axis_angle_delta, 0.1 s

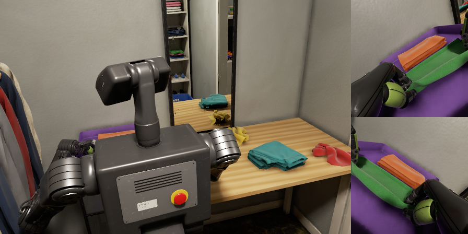R 586 -5 906, 28 22 -93, 95 9 31, 1, tips 16 39 124, 22 54 126, 3 56 125, -13 50 122, -28 52 109. L 598 190 908, 25 -25 -93, -93 20 -31, 0, tips 18 -42 123, 19 -57 126, 4 -54 126, -13 -48 122, -27 -50 109. Base. Camera -603 89 1580, 89 -23 -40, -28 -96 -6

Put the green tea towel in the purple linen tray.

right position: -0.2 0.0 -0.1; rotation: 0.08 1.00 0.01 0.7; gripper: 0.0; thumb: 0.0 1.2 -0.4; index: -0.1 -0.7 -0.3; middle: 0.1 -0.3 -0.1; ring: 0.0 0.2 0.0; little: 0.0 0.2 0.0
left position: -0.3 0.1 -0.1; rotation: 0.05 1.00 0.00 0.8; thumb: 0.0 -2.2 -1.0; index: 0.1 1.8 -0.7; middle: 0.0 0.7 -0.4; ring: 0.0 -0.2 0.0; little: 0.0 -0.2 0.0
base: 0.0 0.0 0.0
